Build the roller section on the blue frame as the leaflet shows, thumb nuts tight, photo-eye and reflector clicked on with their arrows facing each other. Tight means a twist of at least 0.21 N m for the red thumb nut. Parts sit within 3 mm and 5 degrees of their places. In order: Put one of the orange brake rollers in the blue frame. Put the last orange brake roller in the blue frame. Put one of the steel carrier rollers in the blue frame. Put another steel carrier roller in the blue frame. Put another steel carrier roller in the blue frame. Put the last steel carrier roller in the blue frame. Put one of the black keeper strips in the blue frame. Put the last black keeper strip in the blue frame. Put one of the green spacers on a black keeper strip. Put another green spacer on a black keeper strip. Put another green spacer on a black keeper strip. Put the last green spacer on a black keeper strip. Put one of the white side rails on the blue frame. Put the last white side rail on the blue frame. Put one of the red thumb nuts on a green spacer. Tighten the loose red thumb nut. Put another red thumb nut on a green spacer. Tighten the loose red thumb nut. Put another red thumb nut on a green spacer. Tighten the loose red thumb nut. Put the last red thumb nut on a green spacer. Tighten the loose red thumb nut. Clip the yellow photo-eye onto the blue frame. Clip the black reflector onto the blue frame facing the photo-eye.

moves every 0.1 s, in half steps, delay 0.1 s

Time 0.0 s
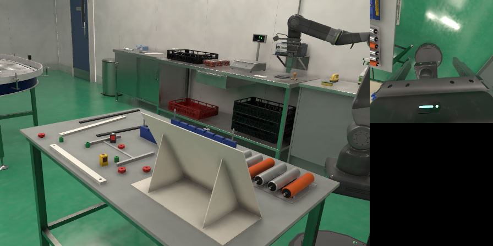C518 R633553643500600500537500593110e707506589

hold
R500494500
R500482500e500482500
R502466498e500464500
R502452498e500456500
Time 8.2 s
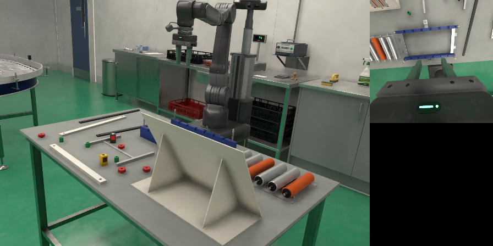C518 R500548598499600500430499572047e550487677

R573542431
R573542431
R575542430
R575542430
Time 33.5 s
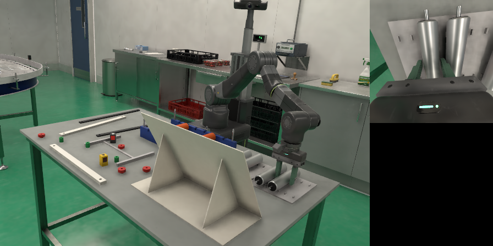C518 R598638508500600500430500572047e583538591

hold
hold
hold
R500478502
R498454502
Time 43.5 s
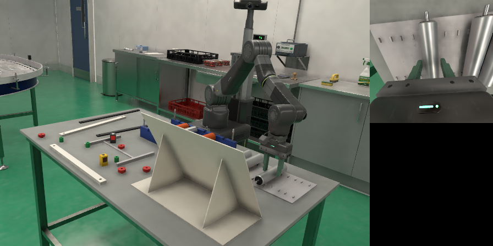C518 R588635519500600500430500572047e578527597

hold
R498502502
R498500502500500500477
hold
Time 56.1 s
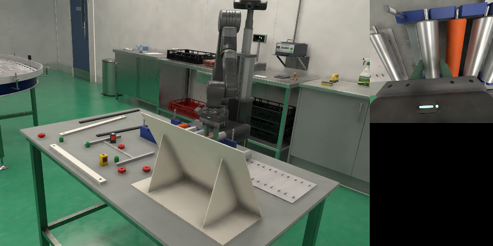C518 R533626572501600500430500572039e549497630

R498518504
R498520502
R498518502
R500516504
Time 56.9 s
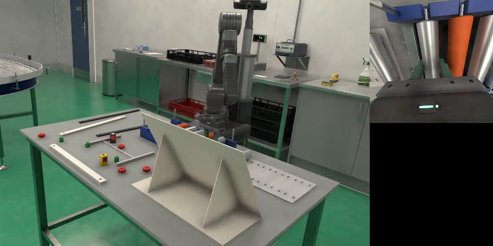C518 R533632572500600501430499572047e549500625

hold
hold
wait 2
R500478502
R502458500
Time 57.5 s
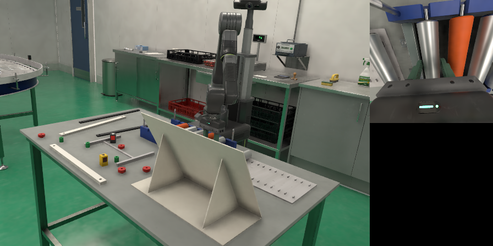C518 R533633572500600500430499572047e549500625

R508448496
R517448487
R538460466
R561478445
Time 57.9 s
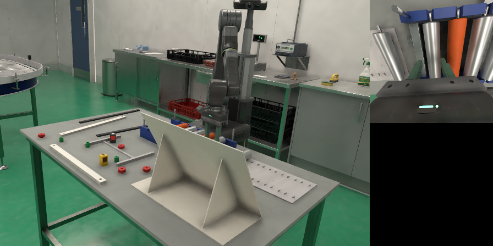C518 R535622571500600500431500572047e550496632

R575492434
R577498432
R569506437
R560518447498500498500
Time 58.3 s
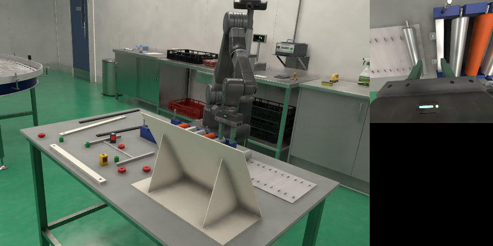C518 R550620557499600501430499572047e557500626

R539526468
R517528487
R504522498
R500512500
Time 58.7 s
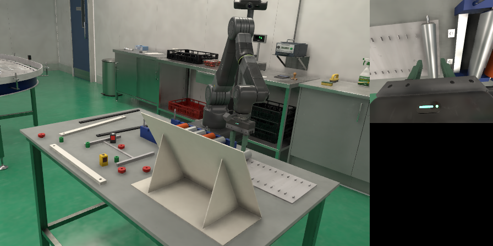C518 R559625549500600500431500572047e561505618

hold
hold
hold
R498512504
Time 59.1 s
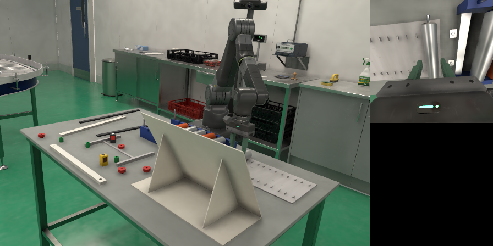C518 R559627549500600500430500572047e562505617

R498528504
R498538502
R500540500
R500534502
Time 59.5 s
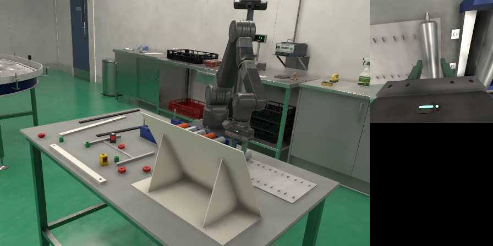C518 R559633549500600500430500572047e562507614

R500524502
hold
hold
hold
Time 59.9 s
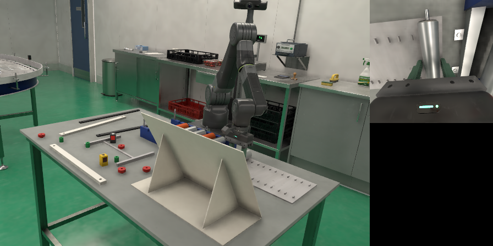C518 R559638549500600500430500572047e563510611

R500500502500500500477
hold
hold
hold
hold
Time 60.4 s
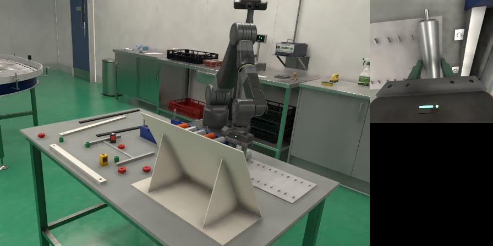C518 R559638549500600500430500572040e563510610

hold
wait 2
R500478502
R498456502
R494426506
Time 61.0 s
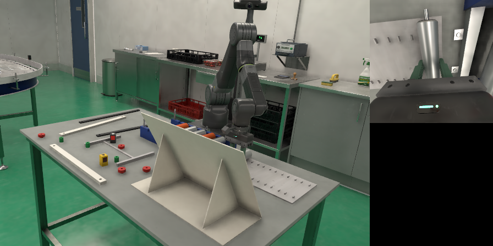C518 R559636549500600500431500572039e563509611

R489404513
R477400527
R462410540
R447430555
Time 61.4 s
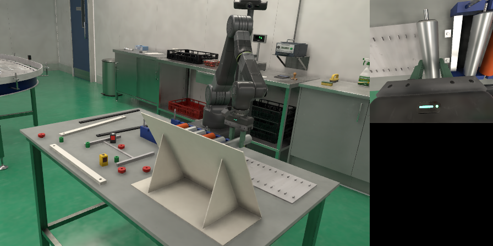C518 R556618551500600500430500572039e559501624

R435448565
R427468573
R423482576
R424494578
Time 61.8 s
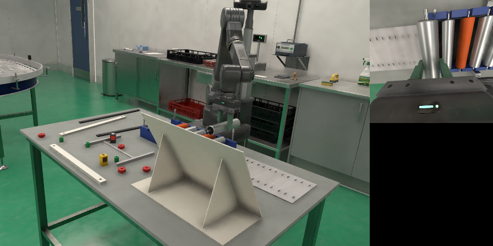C518 R543606565500600500430501572039e553493639

R424502578
R424508578
R424514578
R423518576
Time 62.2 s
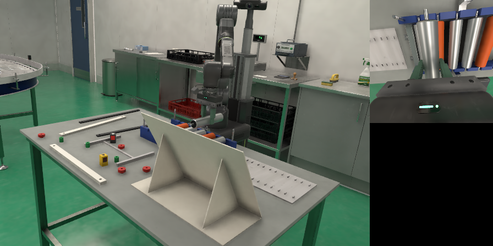C518 R526607581501600500430501572039e548490650

R423518576
R423518576
R424518578
R423520576
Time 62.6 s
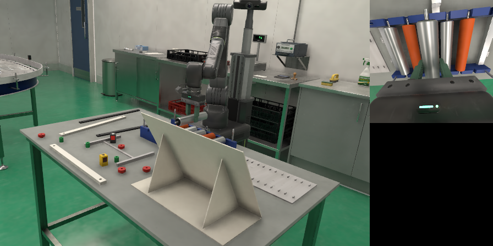C518 R510611597501600500430501572039e544489656

R423520576
R423520576
R425520576
R433528569
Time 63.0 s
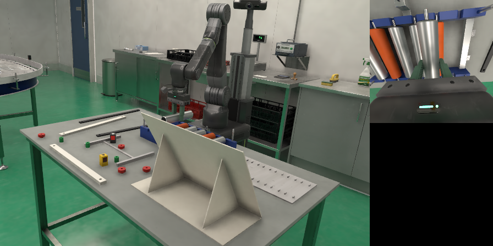C518 R493615614501600499431501572039e539489658

R443536557
R464538536
R483534517
R494524504
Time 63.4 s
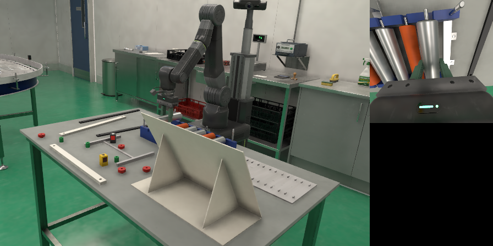C518 R481622625501600500431501572039e530491655

R500514502
hold
hold
hold
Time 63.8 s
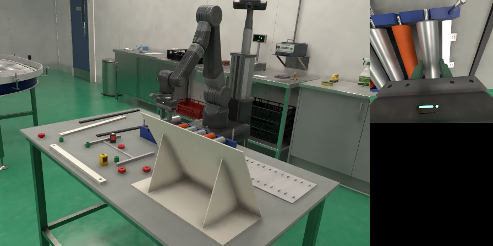C518 R481626626500600500430500572039e528492652

R500510502
R500520502
R502522502
R502520502
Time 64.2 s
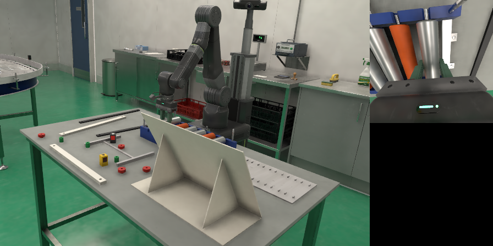C518 R481628626500600500430500572039e526493651

R502518502
R500516500500500500515
R500508500500500500508
hold
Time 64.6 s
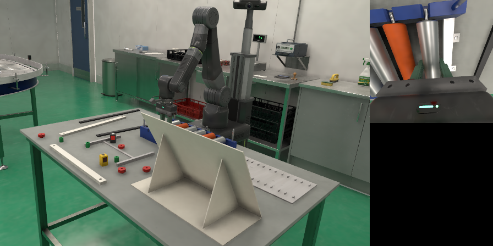C518 R481633626500600500430500572039e523494647

hold
hold
hold
R502500502
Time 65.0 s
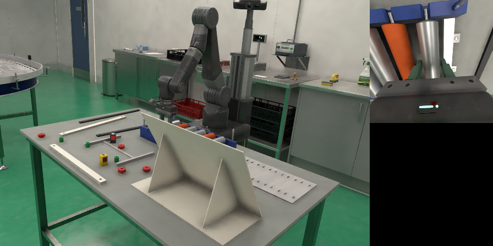C518 R481633626500600500430500572047e522495647

hold
hold
hold
R500478502
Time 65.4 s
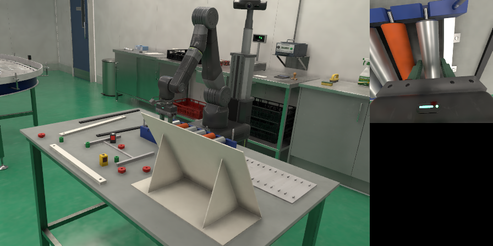C518 R481633626500600500430500572047e522495647

R498458502
R492448508
R481450517
R458466536
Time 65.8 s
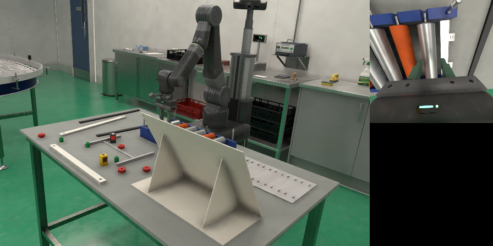C518 R479624628500600500430500572047e527492653

R437486555500498500488
R423500566
R417506570
R415508572
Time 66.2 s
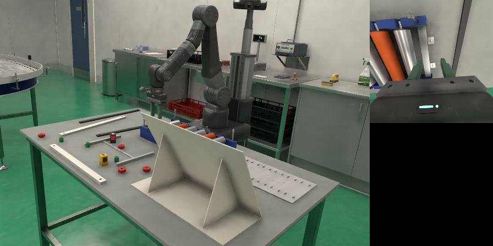C518 R465622639501600499430501571047e523492657

R415508572502498502500
R417506570
R417506570
R417508570500498502500
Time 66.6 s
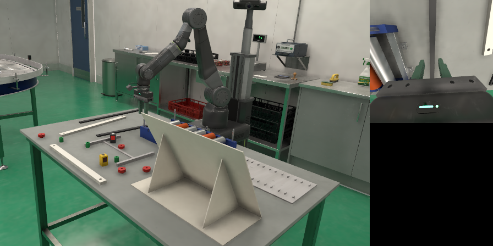C518 R446623655500600500429501571035e510496660

R417508572
R417506572
R417506570502498500500
R417506570
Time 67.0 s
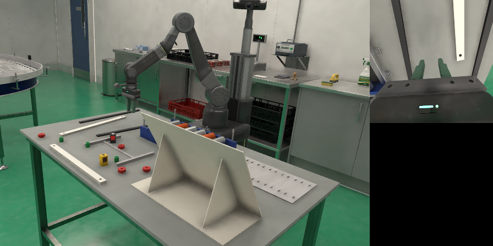C518 R428625670500600499429501570035e496502665

R419506570
R419506570500498502500
R421508568
R427516563
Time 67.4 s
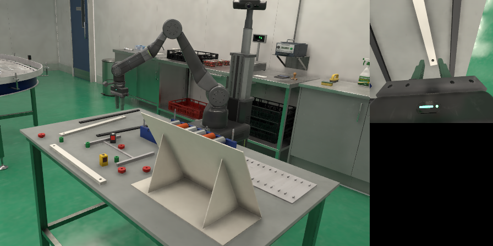C518 R409627686501600499427501569035e483510672

R436522553
R460528534502498502500
R485530517
R498522504500500502500
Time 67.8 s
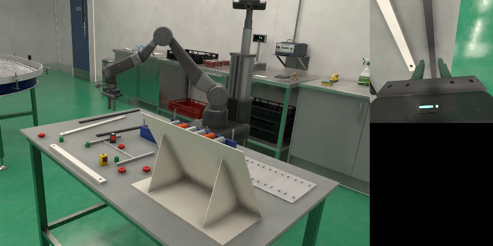C518 R397632696501600500427500568035e472520677

R502512500
hold
hold
R502498500
hold
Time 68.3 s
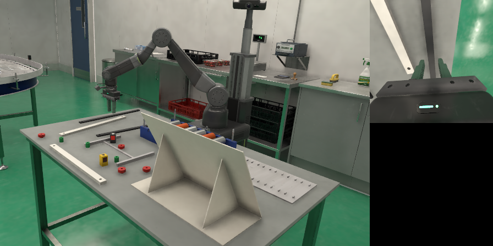C518 R397635696500600500427500568035e470522678

hold
hold
R504496498
hold
hold
R504498500
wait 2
R502514500
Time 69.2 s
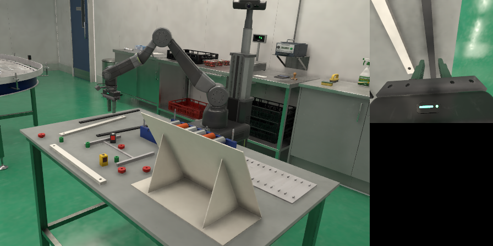C518 R397635696500600500427500568035e470522678

R504528502
R504530502
R502524500
hold
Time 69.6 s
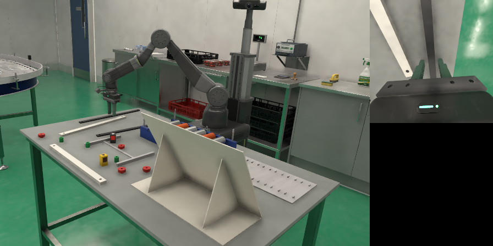C518 R397640696500600500427500568035e468524678

R502502500
R502498500500500500471
hold
hold
